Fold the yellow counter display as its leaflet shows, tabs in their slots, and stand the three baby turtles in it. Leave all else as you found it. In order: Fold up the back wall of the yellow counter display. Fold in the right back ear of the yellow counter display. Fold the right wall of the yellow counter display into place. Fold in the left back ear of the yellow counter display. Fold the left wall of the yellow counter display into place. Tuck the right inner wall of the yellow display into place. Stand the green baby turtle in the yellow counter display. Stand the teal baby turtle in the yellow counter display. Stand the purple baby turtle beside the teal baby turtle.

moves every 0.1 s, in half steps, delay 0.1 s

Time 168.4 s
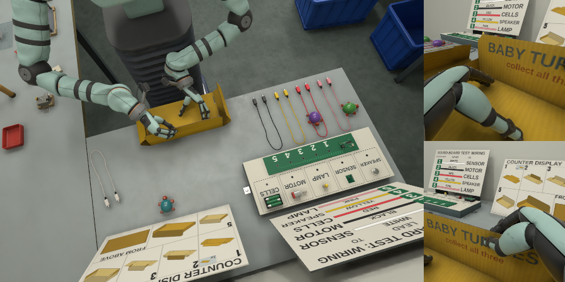C570 R454693329572569503527475407000t517538603i518545605m504543606e346660369 L468710348480565427406508532081t515510603i518411604m505409605e514674429

L503496503504500499500t497488501i500514500m498514500
L500470506501506496500t497488501i500511500
L500446508494512492500t498487500i500511500m499512500
L502434513491516489500t500489500i500512500m500512500
L507434519489522487500t500488500i500505500m500512500e546476507
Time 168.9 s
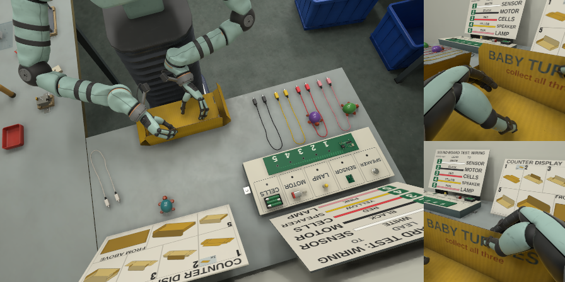C570 R454693329572569503527476407000t517538603i518545605m504543606e346660369 L468704350479566427408512537059t512498605i517429605m503423605e517673430

L515446521486526483500t500489500i500505500m500511500
L521460521485528481500t501484498i500510498m500504499
L526466520485528481500t500501500i500502500m500501500
L526468520485528481500t500501500i501500500m500500501
L525468522485528481500t501488497i500507498m500506499
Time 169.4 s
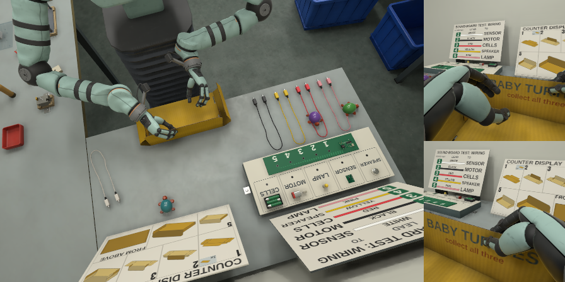C570 R454693329572569503527476407000t517538603i518545605m504543606e346660369 L472690355471561426422531555030t513481604i517441604m503436605e532665434

L526470520485528481500t500499500i500499500m500502500
L526478518485528481500t500503501i500497501m500501500
L529486517487528482500
L531494515487530482500
L532498513485530481500t500501500
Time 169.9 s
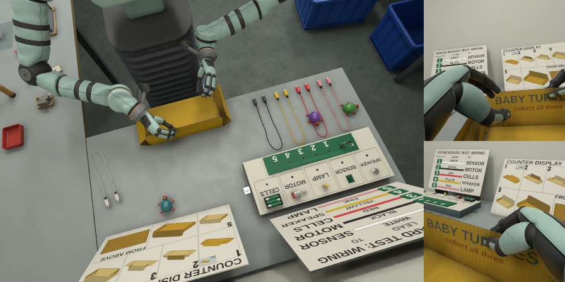C570 R454693329572569502527476407000t517538603i518545605m504543606e346660369 L479684361462556426447552567031t513482605i518439605m503438605e547651439

L534498512485528481500
L534498512487528482500
L532500513487528482500
L532498513487528482500
L532498511485528481500
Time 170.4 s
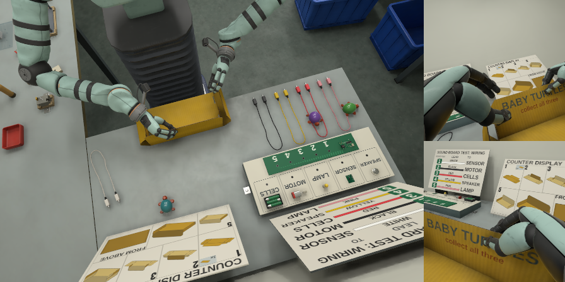C570 R454693329572570502527476407000t517538603i518545605m504543606e346660369 L488684365452554431477568569033t513483605i518438605m503438605e555636443

L532498511485528481500
L532498511487528482500e512460495
L530498513487530482500
L530498513487530482500
L530500511487528480500
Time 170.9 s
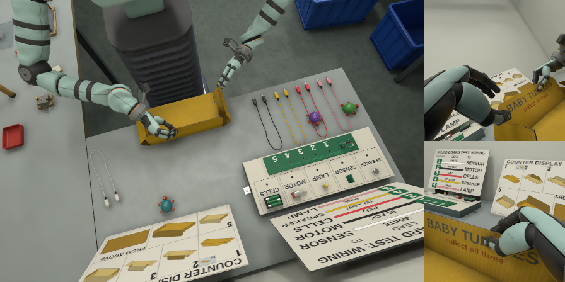C570 R454693328572570502527475407000t517538603i518545605m504543606e346659370 L497684369444554437509579561033t513483605i518438605m503438605e559626443

L526506510485528481500
L523514509485528481500
L513530506487528482500
L507542504487530482500
L505548504487530480500
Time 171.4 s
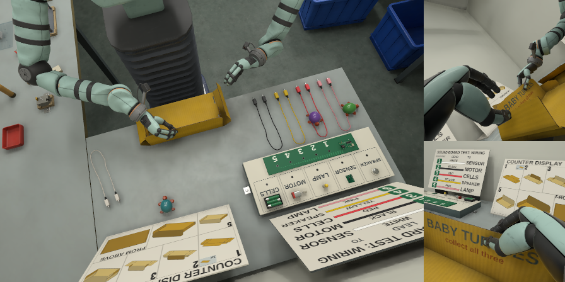C570 R454693329572570502527475407000t517538603i518545605m504543606e346659370 L503688372438557445538582543033t513483605i518438605m503438605e559623440

L503548503487528480500
L503548503487528480500
L503544503487526482500
L502526501493516490500
hold
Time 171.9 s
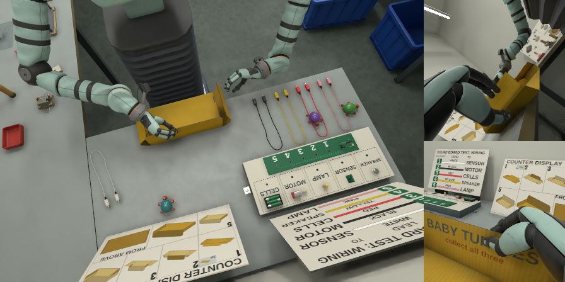C570 R454693328572570502527476407000t517538603i518545605m504543606e346659369 L505702373435561455561577518033t513483605i518438605m503438605e555631432

L498498499501500498500
hold
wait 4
L498496499
hold
hold
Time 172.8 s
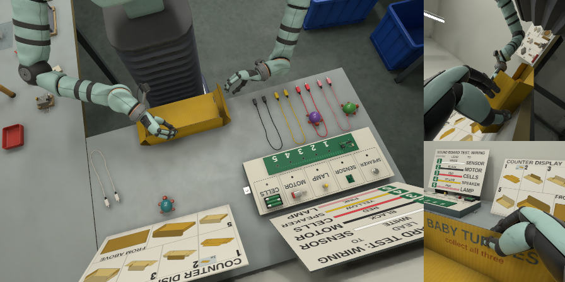C570 R454693328572570502527476407000t517538603i518546605m504543606e346659370 L505703373435562456563576516033t513483605i518438605m503438605e555632431

L500498500
hold
R500518506 L492498498
R500518508 L481498494
R499518510 L473496492e498500491
R499518510 L471496492e499500489
L471496492e498500491
